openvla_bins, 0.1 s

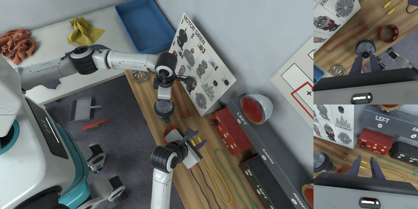R 172 135 719, 59 -8 81, 59 73 -35, 36. L 34 -16 805, 1 43 90, -9 90 -43, 25. Camera 865, -2 -43 -90

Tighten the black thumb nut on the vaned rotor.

128 128 128 128 128 128 71 128 128 128 128 128 128 1
